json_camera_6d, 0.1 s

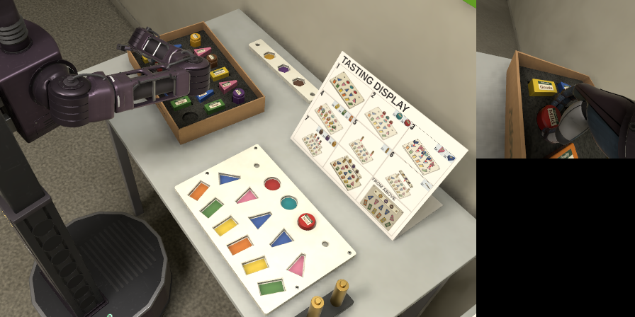R -260 -303 1619, 0 62 78, 29 -75 60, 39, tips 13 15 104, 20 66 105, 5 66 105, -8 34 54, -18 33 49. Base. Camera 1119, 0 -62 -78
{"arm": {"position": [-0.260, -0.303, 1.619], "rotation": [-0.958, -0.222, 0.180, 0.286, -0.751, 0.595], "gripper": 0.039, "thumb": [0.013, 0.015, 0.104], "index": [0.020, 0.066, 0.105], "middle": [0.005, 0.066, 0.105], "ring": [-0.008, 0.034, 0.054], "little": [-0.018, 0.033, 0.049]}, "base": [0.000, 0.000, 0.000]}

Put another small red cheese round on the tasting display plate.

{"arm": {"position": [-0.260, -0.304, 1.618], "rotation": [-0.958, -0.222, 0.180, 0.286, -0.751, 0.595], "gripper": 0.024, "thumb": [0.014, 0.031, 0.101], "index": [0.019, 0.056, 0.104], "middle": [0.005, 0.057, 0.103], "ring": [-0.008, 0.034, 0.052], "little": [-0.017, 0.033, 0.047]}, "base": [0.000, 0.000, 0.000]}
